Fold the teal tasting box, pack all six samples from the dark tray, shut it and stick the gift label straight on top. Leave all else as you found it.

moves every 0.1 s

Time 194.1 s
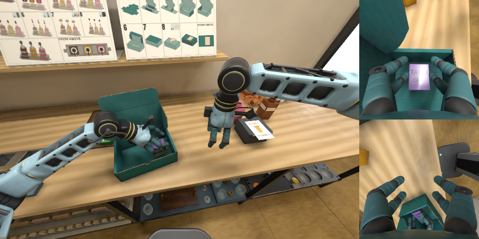C543 R531585317501600499486499401057t519464631i519536631m481536631r481464631e599532283 L479606327563573526538500407050t519534631i519467631m481473631r481528631e387584266 E500543

Lm500500499r500499500
Lm500497500r500503500
Lm500493500r500507500
Lm500490501r500510500
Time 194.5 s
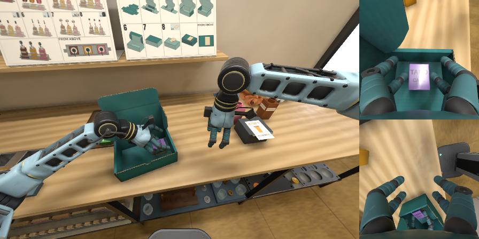C543 R531585317501600499486499401057t519464631i519536631m481536631r481464631e599532283 L479606327563573526538500407082t519550631i519451631m481469631r481531631e387584266 E500543

Lm500484500r500514500
Lm500485500r500515500
Lm500488500
Lr500507500
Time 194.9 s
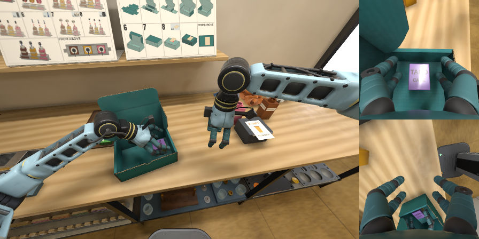C543 R531585317501600499486499401057t519464631i519536631m481536631r481464631e599532283 L479606327563573526538500407083t519550631i519451631m481454632r481546632e387584266 E500543

hold
hold
hold
L500490498m500499499
L499465496500499501500
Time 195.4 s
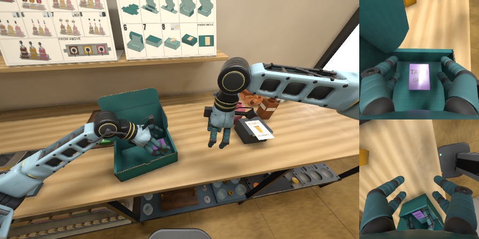C543 R531585317501600499486499401057t519464631i519536631m481536631r481464631e599532283 L479606327563573526538500407083t519550631i519451631m481451632r481549632e387584266 E500543

L495441491499496502500
L488427482498491504500
L481425473496487507500
L476426468495484508500
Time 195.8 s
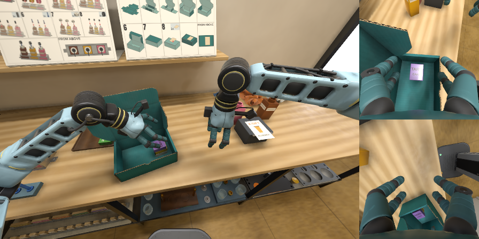C543 R531585317501600499486499401057t519464631i519536631m481536631r481464631e599532283 L476585323558576529545500411083t519550631i519451631m481450631r481549632e386576270 E500543

L474427466495482509500
L472428467494482509500
L466433471493482509500
L453441479493482508500e492457496
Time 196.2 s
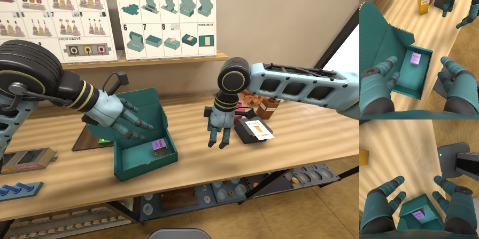C543 R531585317501600499486499401057t519464631i519536631m481536631r481464631e599532283 L466562312544583535562500422083t519550631i519451631m481450631r481549632e386563274 E500543

L440454489492482508500e483459476
L429471500492482508500e477469464
L423484509491482507500e479484464
L420494516491481507500e484490467
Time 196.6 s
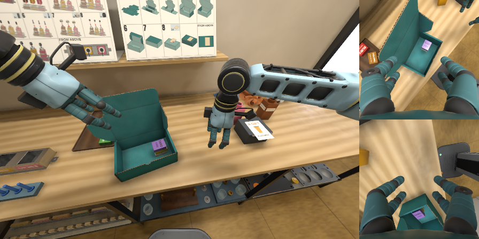C543 R531586318501600499486499401057t519464631i519536631m481536631r481464631e599533284 L445550311529589535577500436083t519550631i519451631m481450631r481549632e379553265 E500543

L419498519491481506500e488493472
L419499520491481507500
L419500519491481506500
L420502520491481506500e497492489
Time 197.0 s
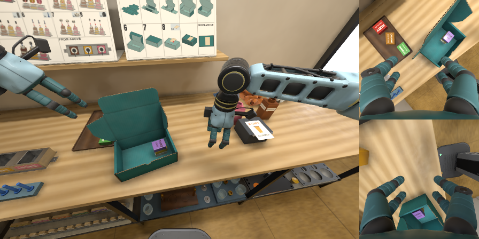C543 R531586318501600499486499401057t519464631i519536631m481536631r481464631e599533283 L418549318517594530588499453083t519550631i519450631m481450631r481549632e376551257 E500543

L426512522491481506500e498489491
L442530527491481505500e499493495
L463549530490481505500
L488564531490481504500
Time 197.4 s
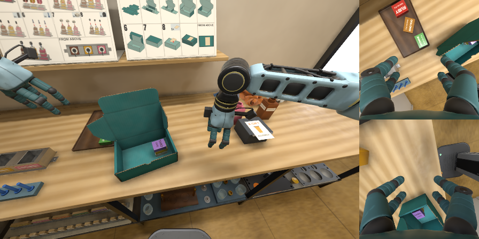C543 R531585318501600499486500401057t519464631i519536631m481536631r481464631e599533284 L397557326508597521596498473083t519550631i519450631m481450631r481549632e376549256 E500543

L507572530490481504500
L519575528491481503500
L523576527491482502500
L524576527491482501500
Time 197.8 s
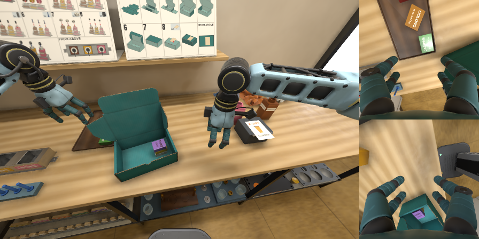C543 R531585317501600499486499401057t519464631i519536631m481536631r481464631e599532283 L400581336501599510600499494083t519550631i519450631m481450631r481549632e378553262 E500543

L523572526491483501500
L520561522493486500500
L515545515495489500500
L508526507
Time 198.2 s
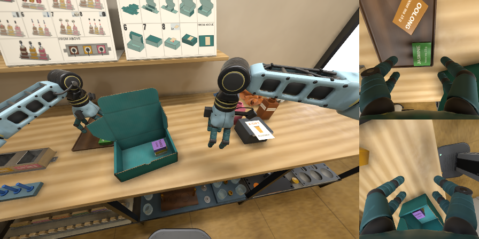C543 R531585317501600499486499401057t519464631i519536631m481536631r481464631e599532283 L406601343500600501600500510083t519550631i519450631m481450631r481549632e383559271 E500543

L504512503
hold
hold
hold
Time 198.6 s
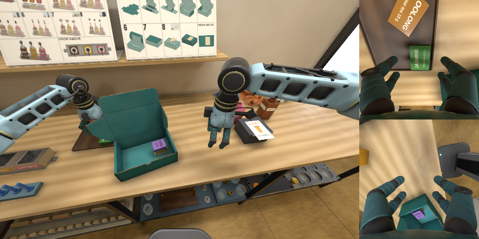C543 R531585317501600499486499401057t519464631i519536631m481536631r481464631e599532283 L408605345500600500599500514083t519550631i519450631m481450631r481549632e384560272 E500543

hold
hold
L502516499t500491500i500509500m500510500r500492499
L504532500t500488500i500512500m500513500r500490499
L504539500t500488500i500512500m500513500r500489500
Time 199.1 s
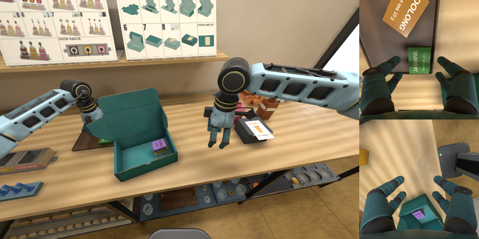C543 R531585317501600499486499401057t519464631i519536631m481536631r481464631e599532283 L408610345500600500599500514071t519543631i519456631m481456631r481544631e384561272 E500543

L502532500t500488500i500512500m500512500r500488500
L501519500t500498500i500502500m500503500r500497500
Lt500495499i500508499m500509499r500491499
Lt500499500i500505500m500505500r500495500
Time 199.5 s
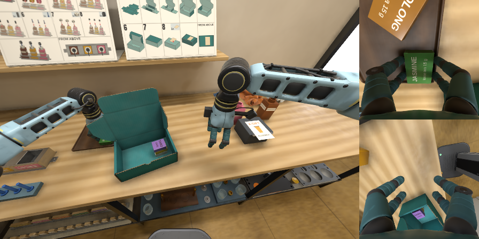C543 R531585317501600499486499401057t519464631i519536631m481536631r481464631e599532283 L408618345500600500599500514053t519534631i519465631m481466631r481535631e385564272 E500543

Lt500495499i500506499m500506499r500494499
Lt500492499i500511499m500510499r500489499
Lt500489498i500515497m500515497r500484497
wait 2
L495473498501503500500
L489447497501508500500
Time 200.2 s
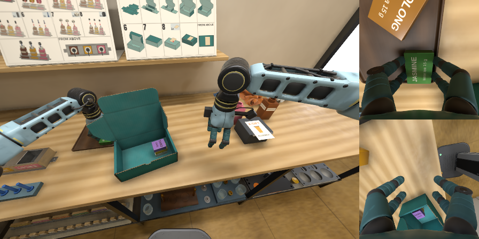C543 R531585317501600499486499401057t519464631i519536631m481536631r481464631e599532283 L408617345500600500599500513049t519532631i519467631m481467631r481533631e384563272 E500543

L483426496500512500500e497475499
L480420495500515500500
L478419495499517500500
L477419495499518501500
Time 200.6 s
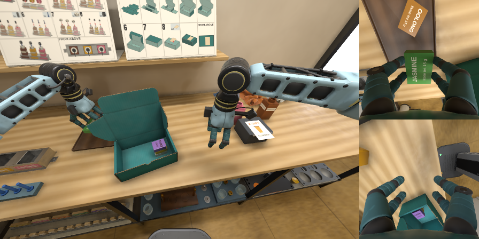C543 R531585317501600499486499401057t519464631i519536631m481536631r481464631e599532283 L402592344500600501600500498049t519532631i519467631m481467631r481533631e383555271 E500543

L477419495499518501500e508465506
L478419493500518501500e509456504
L485419488500518500500e510445498
L496423480500519500500e510440490
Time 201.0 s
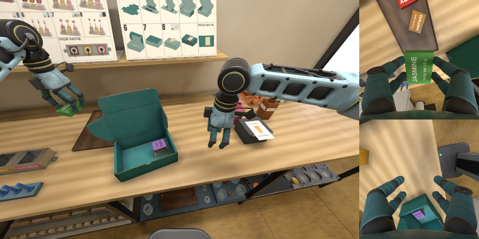C543 R531586317501600499486499401057t519464631i519536631m481536631r481464631e599533283 L395567342500600500597500477049t519532631i519467631m481467631r481533631e386543272 E500543

L517439468500518501500e503450479
L538459457500518501500e496467472
L554480450500518500500e490484472
L562492447499518500500e491490475
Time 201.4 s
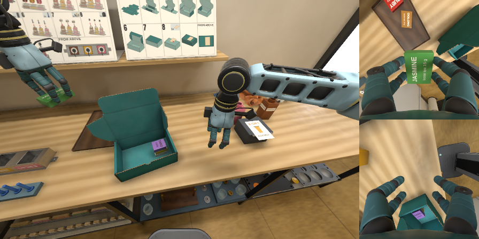C543 R531586317501600499486499401057t519464631i519536631m481536631r481464631e599533283 L403550331499600501590501457049t519532631i519467631m481467631r481533631e385529264 E500543

L565498447499518499500e493493481
L567500447498518499500e497494487
L568502447498518499500e500494494
L568506450498517499500e504492499
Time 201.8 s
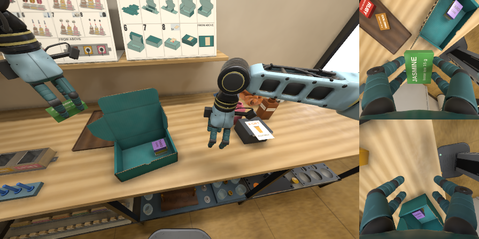C543 R531586317501600499486499401057t519464631i519536631m481536631r481464631e599533283 L425550314499600501580502439049t519532631i519467631m481467631r481533631e383527258 E500543

L566519461499518499500
L562535476499518499500
L551552496499518499500
L541564513499518498500e512507528
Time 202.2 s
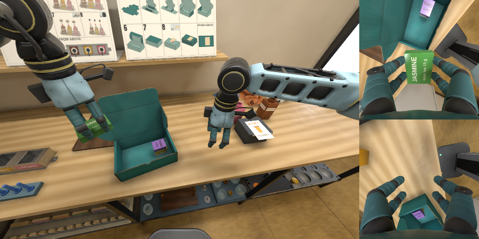C543 R531585318501600499486499401057t519464631i519536631m481536631r481464631e599533284 L445559305498600501566502425049t519532631i519467631m481467631r481533631e386525262 E500543

L533570524499518498500e513513532
L529573528499518498500
L527573529500518498500
L526574528501517498500
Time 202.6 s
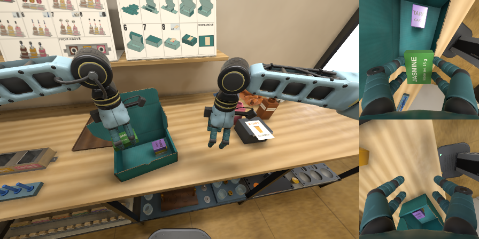C543 R531585317501600499486499401057t519464631i519536631m481536631r481464631e599532283 L455582313499600499549500413049t519532631i519467631m481467631r481533631e391529273 E500543

L520577522501513499500
L513578513501509499500e512526524
L506569506e506523516
L502555501
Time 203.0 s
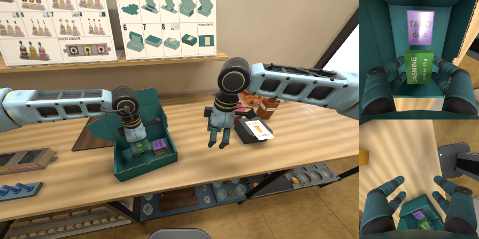C543 R531586317501600499486499401057t519464631i519536631m481536631r481464631e599532283 L460607319499600499538499408049t519532631i519467631m481467631r481533631e396537282 E500543

L501538499
L501525498
L501515499
L501508499
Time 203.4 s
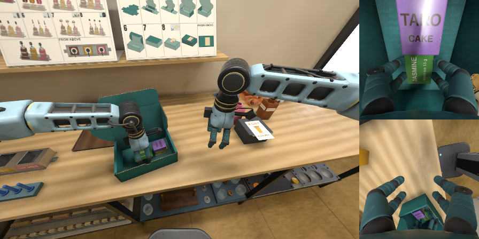C543 R531586317501600499486499401057t519464631i519536631m481536631r481464631e599533283 L460618319499600499538500407049t519532631i519467631m481467631r481533631e396541284 E500543

hold
hold
L500500499
L500500499
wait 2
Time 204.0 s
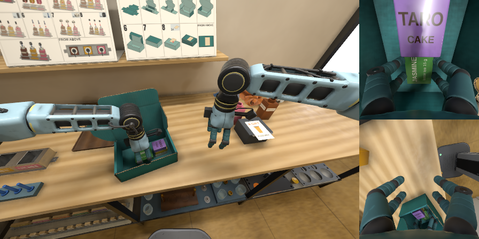C543 R531586317501600499486499401057t519464631i519536631m481536631r481464631e599533283 L460619319500600500538500407050t519533631i519467631m481467631r481533631e396542284 E500543

Lt500496500i500507499m500507499r500493499
Lt500499500i500499500m500499500r500499500
Lt500502500i500498500m500498500r500502500
Lt500504500i500496500m500496500r500504500
Lt500511500i500491500m500490500r500511500
Lt500518500i500484500m500483500r500517500
Lt500513500i500487500m500487500r500513500
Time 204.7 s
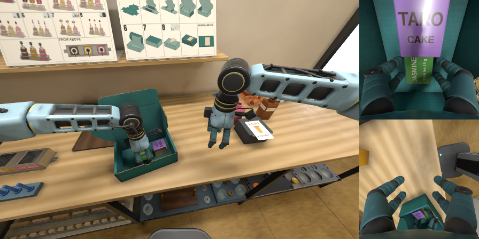C543 R531586317501600499486499401057t519464631i519536631m481536631r481464631e599533283 L460619319500600500538500408069t519543631i519458631m481458631r481542631e396542284 E500543

Li500492500
Lm500498500
hold
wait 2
L500485499
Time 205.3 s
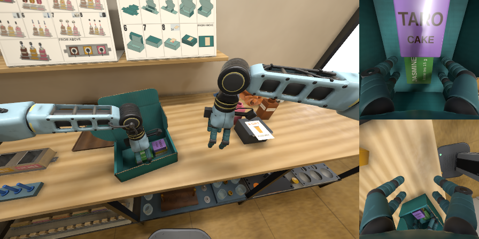C543 R531586317501600499486499401057t519464631i519536631m481536631r481464631e599533283 L460619319500600500538500408083t519550631i519450631m481450631r481550631e396542284 E500543

L500460499
L499436496501499499500
L495423492501498498500e490474480
L489420484501496497500e484475472
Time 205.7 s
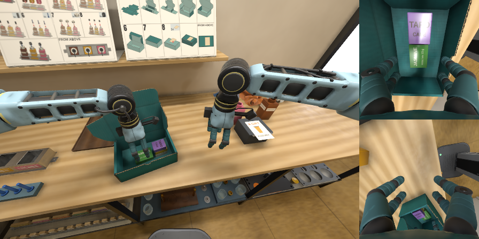C543 R531586317500600499486499401057t519464631i519536631m481536631r481464631e599533283 L459599318501600501539500408083t519550631i519450631m481450631r481550631e394536280 E500543

L482422477502494495500
L477425471502492494500
L474427468503492493500
L472428467503491493500
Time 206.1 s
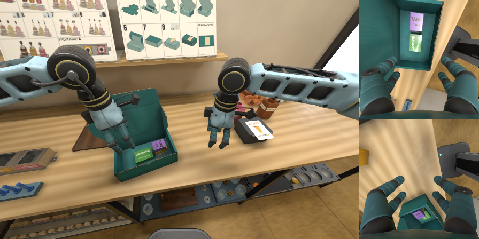C543 R531586317500600499486499401057t519464631i519536631m481536631r481464631e599533283 L452574310509599506547501412083t519550631i519450631m481450631r481550631e386532267 E500543

L469428469503491494500
L461435477503491494500e483503464
L448445490503491494500
L436462505503491493500
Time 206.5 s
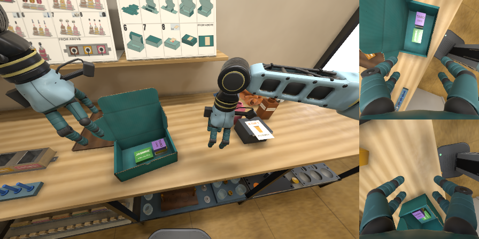C543 R531585318500600499486499401057t519464631i519536631m481536631r481464631e599533284 L439553304516598512556501417083t519550631i519450631m481450631r481550631e379533255 E500543

L428478519504491493500
L424491528504490494500
L424497532505490495500
L424499533505490495500
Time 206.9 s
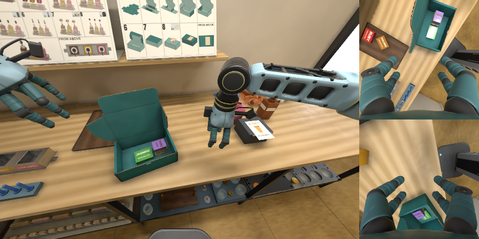C543 R531585318501600499486499401057t519464631i519536631m481536631r481464631e599533283 L415549313523596518564499423083t519550631i519450631m481450631r481550631e375541248 E500543

L424500534506491495500
L426505536506491496500
L431513541507490496500e501499504
L447527545507490496500
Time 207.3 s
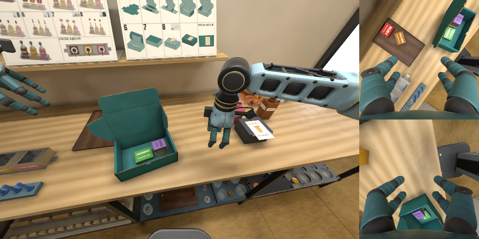C543 R531585318501600499486500401057t519464631i519536631m481536631r481464631e599532283 L391552326528593526571498430083t519550631i519450631m481450631r481550631e374543248 E500543

L468542548507489496500
L489555548507490496500
L504563548508490496500
L513566547508490496500
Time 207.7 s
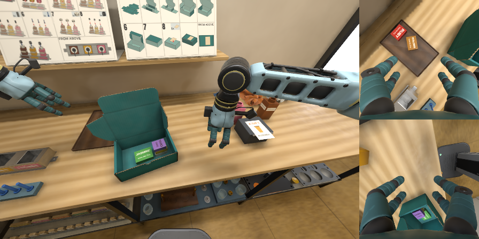C543 R531585317501600499486499401057t519464631i519536631m481536631r481464631e599532283 L387569343529589535579499438083t519550631i519450631m481450631r481550631e375545250 E500543

L517567545508490496500
L518567545508490496500
L518567545509490496500
L516561541509491496500
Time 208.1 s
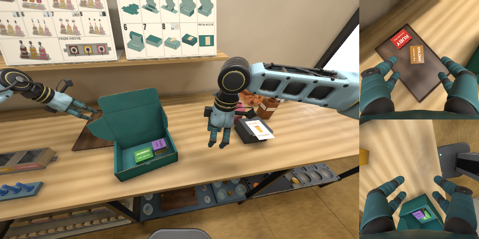C543 R531585317501600499486500401057t519464631i519536631m481536631r481464631e599532283 L393591358529584545585499447083t519550631i519450631m481450631r481550631e376548256 E500543

L514551533508493497500e507507521
L510536522506495498500e506503516
L506520512
hold
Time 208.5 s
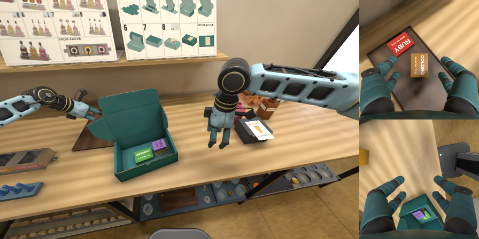C543 R531586317501600499486499401057t519464631i519536631m481536631r481464631e599532283 L396603366528581551587500452083t519550631i519450631m481450631r481550631e378550261 E500543

L501502500501499500500
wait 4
L501498499
L502498499
hold
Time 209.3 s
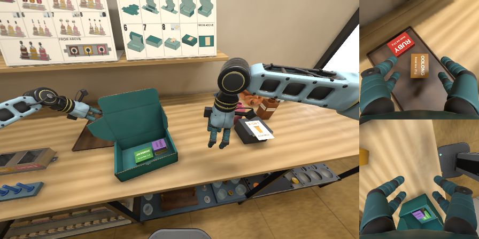C543 R531586317501600499486499401057t519464631i519536631m481536631r481464631e599533283 L396603366528581552588500452083t519550631i519450631m481450631r481550631e378550261 E500543

hold
hold
L509517511t500493500i500506500m500506500r500494500
L515533521t500487500i500512500m500512500r500488500
L515539521t500487500m500512500r500488500
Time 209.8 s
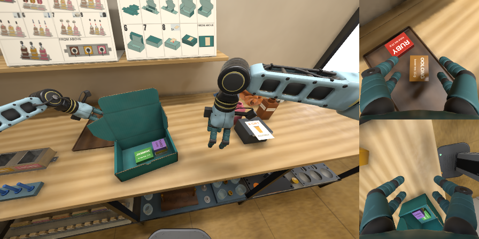C543 R531586318501600499486500401057t519464631i519536631m481536631r481464631e599533284 L398607369528581552588500452073t519544631i519454631m481455631r481546631e380551265 E500543

L509533513t500488500i500511500m500512500r500488500
L503519503t500495500i500511500m500510500r500489500
Lt500495500i500505500m500505500r500495500
Lt500496500i500505500m500505500r500495500
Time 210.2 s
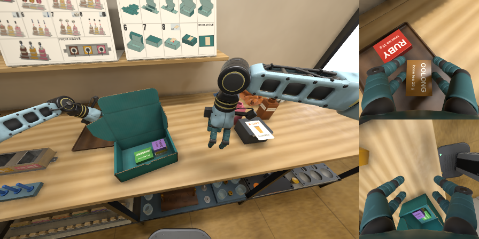C543 R531586317501600499486499401057t519464631i519536631m481536631r481464631e599533283 L400616372528581552588500452051t519534631i519466631m481465631r481534631e382553269 E500543

L501500499t500497500
Lt500495500i500508499m500509499r500491499
Lt500493498i500513497m500515497r500485497
Lt500493498i500513497m500516497r500484497
